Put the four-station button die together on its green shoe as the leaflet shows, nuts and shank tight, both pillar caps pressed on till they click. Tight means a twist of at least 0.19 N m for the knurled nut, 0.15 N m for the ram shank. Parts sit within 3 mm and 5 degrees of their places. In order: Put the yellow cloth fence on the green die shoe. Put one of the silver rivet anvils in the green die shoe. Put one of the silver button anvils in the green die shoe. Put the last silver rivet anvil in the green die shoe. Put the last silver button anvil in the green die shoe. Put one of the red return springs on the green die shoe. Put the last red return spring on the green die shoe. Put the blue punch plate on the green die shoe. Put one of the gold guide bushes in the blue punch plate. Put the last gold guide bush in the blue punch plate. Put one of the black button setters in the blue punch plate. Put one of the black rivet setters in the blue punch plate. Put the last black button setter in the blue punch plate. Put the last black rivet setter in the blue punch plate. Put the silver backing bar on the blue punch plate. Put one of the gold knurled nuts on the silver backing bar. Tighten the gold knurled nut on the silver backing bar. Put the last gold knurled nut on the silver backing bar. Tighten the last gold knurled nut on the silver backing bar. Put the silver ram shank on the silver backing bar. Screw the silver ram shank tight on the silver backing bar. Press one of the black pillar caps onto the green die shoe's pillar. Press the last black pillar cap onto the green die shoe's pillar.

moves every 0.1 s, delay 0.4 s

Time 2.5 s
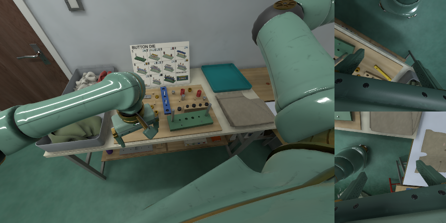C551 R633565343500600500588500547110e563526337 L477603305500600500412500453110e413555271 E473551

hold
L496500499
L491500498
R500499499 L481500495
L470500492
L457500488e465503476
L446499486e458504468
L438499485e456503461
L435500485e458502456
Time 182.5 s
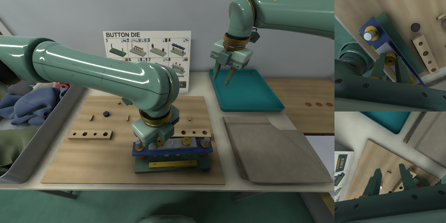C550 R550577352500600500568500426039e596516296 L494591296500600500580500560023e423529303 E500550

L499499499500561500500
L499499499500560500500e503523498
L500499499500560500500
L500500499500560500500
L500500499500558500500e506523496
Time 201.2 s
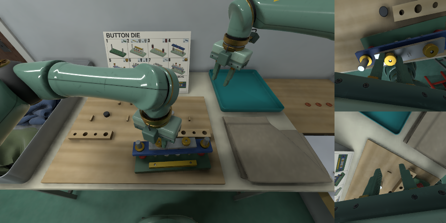C550 R550577353500600500568500426039e596517297 L494593296500600500587500451026e422542304 E500550

hold
hold
hold
hold
L500500499500512500500
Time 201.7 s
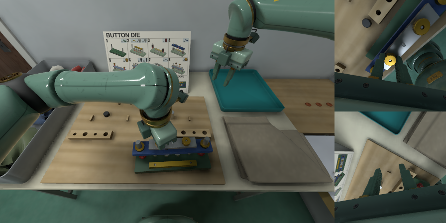C550 R550577352500600499568500426039e596517297 L494592296500600500550500413024e423549303 E500550

L500500499500521500500
L500500499500521500500
L500500499500514500500
L500500499500507500500
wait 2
L500500499500501500514
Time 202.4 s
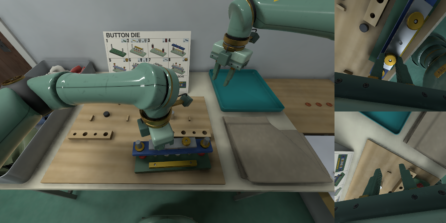C550 R550577353500600499568500426039e596517297 L494592296500600500531500405025e423551303 E500550

L500500499500501500511
hold
hold
hold
hold
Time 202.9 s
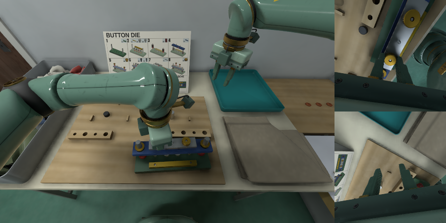C550 R550577353500600500568500426039e596517297 L494592296500600500525500403027e424551303 E500550

L500499500
L500495500
L499490499
L499485499
L498483500
L494488504500498500500
R499500499 L488494509500497500504
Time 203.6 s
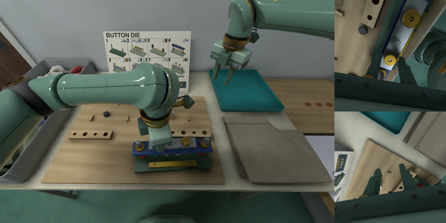C550 R550577352500600499568500426039e596517297 L494592296500600500525500403036e424551303 E500550

R491505498 L477498518500494500500
R481513496 L467499526500491500500
R466529493500499499500 L457501534500488500500e461507485
R453541490500498500500 L451502539500486500500
R443544487500497500500 L448504541500486500500
